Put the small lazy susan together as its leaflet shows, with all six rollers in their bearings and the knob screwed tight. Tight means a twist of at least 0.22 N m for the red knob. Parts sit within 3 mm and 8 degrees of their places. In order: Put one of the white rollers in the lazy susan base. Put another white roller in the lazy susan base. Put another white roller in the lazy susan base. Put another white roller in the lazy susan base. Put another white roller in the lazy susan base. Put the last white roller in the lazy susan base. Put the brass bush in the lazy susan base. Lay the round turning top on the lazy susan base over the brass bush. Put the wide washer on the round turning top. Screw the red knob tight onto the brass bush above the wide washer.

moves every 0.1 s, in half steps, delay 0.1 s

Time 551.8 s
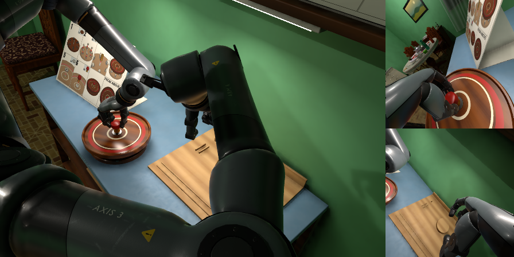C541 R508614385500600500556500583027t517517608i527576609m506544575r487540567e509562276 L439668451500600500593500463025t518475623i525433624m506434624r486457556e404561462

L498502499500606500500
L498502499500606500500e474482505
L498502499500606500500e451492514
L498502499498606499500e437492515
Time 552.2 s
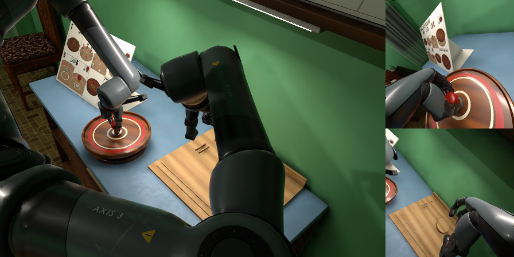C541 R508615385499600500556500583027t517517608i527576609m506544575r487540567e509562276 L439668451499600500538500407025t518475623i525433624m506434624r486457556e404555460

L497502501498606499500t500480494e418492515
L498504499498608499500e389502516
L498504499498606499500e359514511
L497502498499604497500e347524496
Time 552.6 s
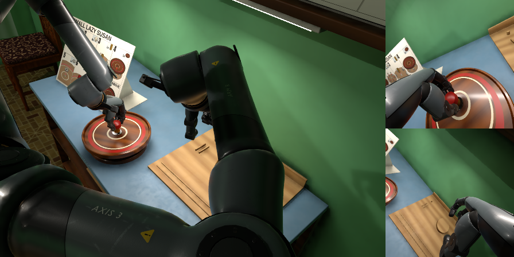C541 R508614385500600500555500583027t517517608i527576609m506544575r487540567e509562276 L439668451499600500459499409025t517475623i525433624m506434624r486457556e386554464

L497502498499604497500e356526481
L497502498498588499500e396518478
L497502498498560499500
L498502499497534498500
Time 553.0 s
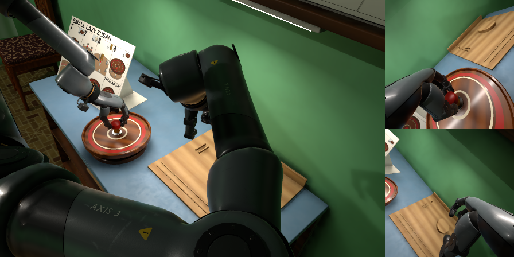C541 R508614385500600500556500583027t517517608i527576609m506544575r487540567e509562276 L439668450499600501410499456025t517474623i525432624m506433624r486457556e358558462

L498502499497514498500
hold
hold
hold
L500500500500500500500
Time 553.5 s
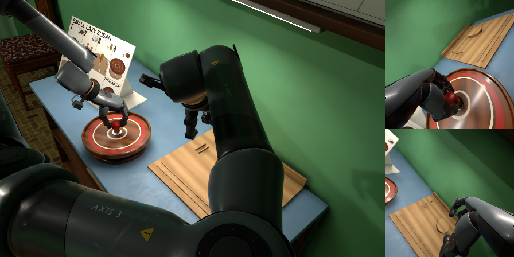C541 R508614385500600500556500583027t517517608i527576609m506544575r487540567e509562276 L439668450500600501406500466025t517474623i525433624m506433624r486457556e355557460

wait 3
Lt500488497i500505499m500506498
Lt500498500i500501500m500501500
Lt500501500i500499500m500499500
Lt500501500i500499500m500499500
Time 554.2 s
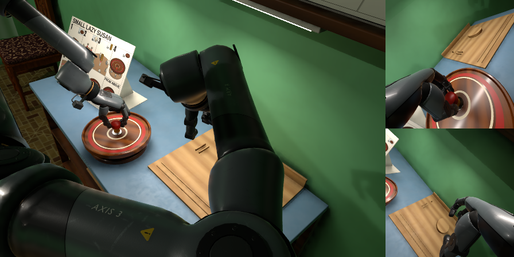C541 R508614385500600500556500583027t517517608i527576609m506544575r487540567e509562276 L439668450500600501406500466028t517476624i526431624m506432624r486457556e355557460

Lt500502500i500498500m500498500
Lt500502500i500497500m500498500
Lt500508500i501492500m500492500r500501503
Lt500508500i501492500m500491500r500502506
Lt500506500r500502507
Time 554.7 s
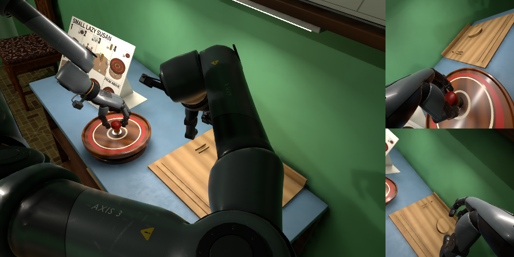C541 R508614385500600500556500583027t517517608i527576609m506544575r487540567e509562276 L439668451500600501406500466038t517481624i526425624m506426624r487458558e355557460

Li500498500m500497500r500501506
Lr500501505
hold
L500500500500494500500
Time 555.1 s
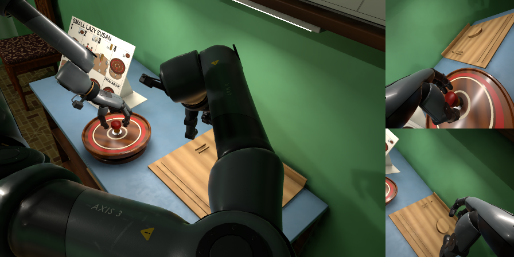C541 R508614385500600500556500583027t517517608i527576609m506544575r487540567e509562276 L439668450500600501406500466046t517485624i526422624m506422624r487460565e355557460

L498498499498478499500
L498498499497456501500
L500498500499424502500
L503500499502400501500
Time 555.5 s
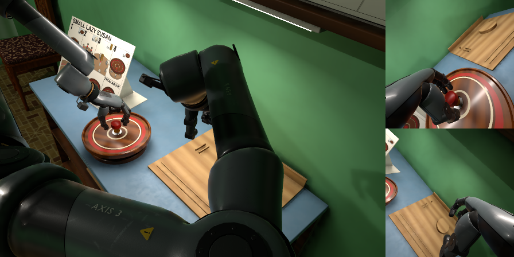C541 R508614385500600500556500583027t517517608i527576609m506544575r487540567e509562276 L439668451499600499417499444047t517485624i526422624m506422624r487460566e356558461

L504500498503390499500
L503500499502390501500e607534522
L502498501502390501500
L502498501502388501500
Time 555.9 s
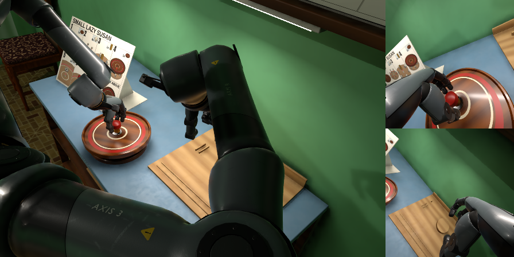C541 R508614385500600500556500583027t517517608i527576609m506544575r487540567e509562276 L439668451500600499483499401047t517485624i526422624m506422624r487460566e374565466

L500500500501388503500
L500502500499390502500
L500502500500390500500
L500500500500390500500e525530497
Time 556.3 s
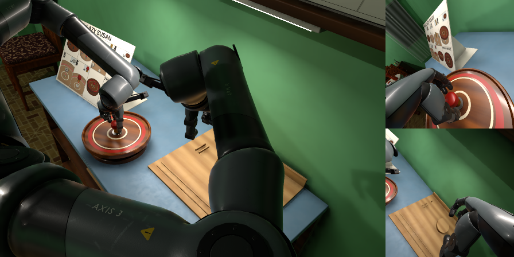C541 R508614385500600500556500583027t517517608i527576609m506544575r487540567e509562276 L439668451501600500562499421047t517485624i526422624m506422624r487460566e389574467

L500500500499390502500
L500500500499390502500
L497500501500390500500
L498500503498392499500
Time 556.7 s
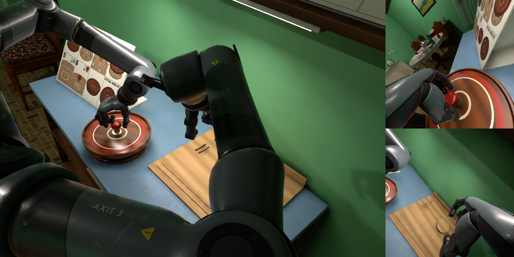C541 R508614385500600500556500583027t517517608i527576609m506544575r487540567e509562276 L439668451500600500600500493047t517485624i526422624m506422624r487460566e392581466

L498502503498392499500
L497502501500392500500
L499500502501390498500
L499500502499390497500
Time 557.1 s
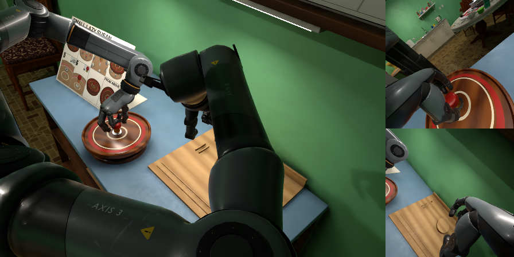C541 R508614385500600500556500583027t517517608i527576609m506544575r487540567e509562276 L439668451499600500573500568047t517485624i526422624m506422624r487460566e384585467

L497500501499390497500
L497500501501390498500
L498498499501392498500
L498500499499390497500
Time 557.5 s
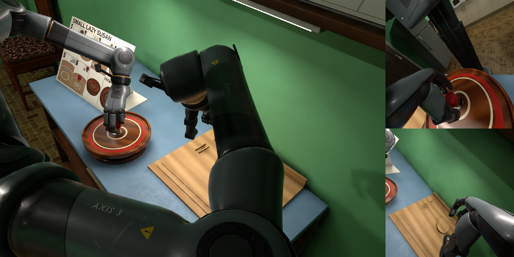C541 R508614385500600500556500583027t517517608i527576609m506544575r487540567e509562276 L438668451499600501499499600047t517485624i526422624m506422624r487460566e368584466

L500500500499390497500
L498500499501390498500
L498500499501390498500
L498500499502402497500
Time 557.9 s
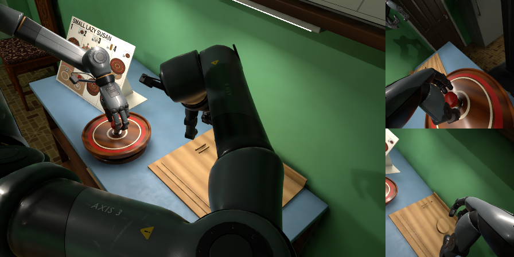C541 R508614385500600500555500583027t517517608i527576609m506544575r487540567e509562276 L438668450498600500426499567047t517485624i526422624m506422624r487460566e352576462

L501498498502430497500
L501500498501460498500
L502500501501482498500
hold
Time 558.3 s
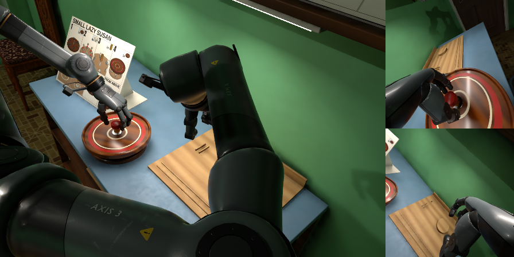C541 R508614385500600500556500583027t517517608i527576609m506544575r487540567e509562276 L439668450499600500404499527047t517485624i526422624m506422624r487460566e346569459

hold
hold
Lt500495500i500504500m500504500
hold
Lt500495500i500504500m500505500
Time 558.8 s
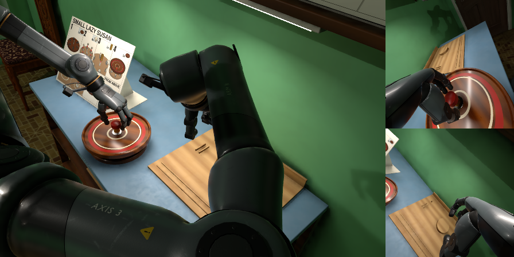C541 R508614385500600500556500583027t517517608i527576609m506544575r487540567e509562276 L439668451500600500404500526045t517484624i526423624m506422624r487460566e345569458

Lt500496500i500504500m500504500
Lt500496500i500504500m500504500
Lt500496500i500504500m500504500
Lt500496500i500504500m500504500
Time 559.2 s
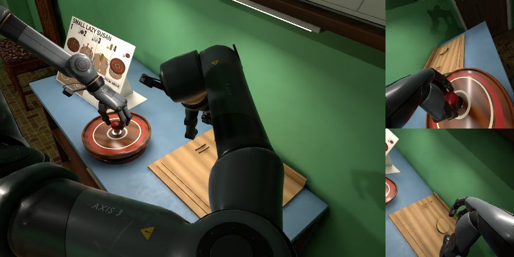C541 R508614385500600500556500583027t517517608i527576609m506544575r487540567e509562276 L439668451500600500404500526033t517478624i526428624m506428624r487460566e345569458

Lt500496500i500504500m500504500
Lt500496500i500499500m500499500
L498500499i500501500m500501500
Lt501490497i500505499m500505498r500499498
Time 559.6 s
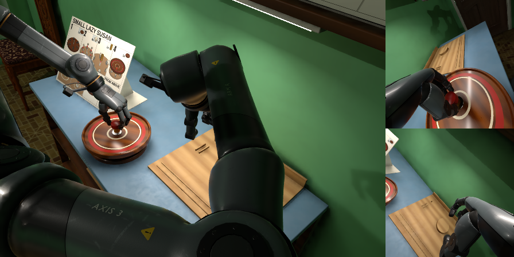C541 R508614385500600500556500583027t517517608i527576609m506544575r487540567e509562276 L439668451500600500404500526028t517475624i526430625m506430625r487460566e345569458

Lt502483495i499510498m500509497r500500497
L500500500500506500500t502481494i499511497m500511496r500500497
L500500500500520500500t502481494i499511497r500500497
L500500500500544500500r500500497
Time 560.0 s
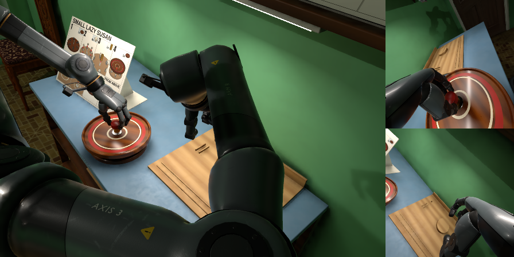C541 R508614385500600500556500583027t517517608i527576609m506544575r487540567e509562276 L439668451500600500405500530025t517473623i526431624m506432624r487460563e345569458

L502500501499576502500m500510497r500500497
L502500501499600502500r500500497e546542524
L502500501500608500500
L502500501500610500500r500499498
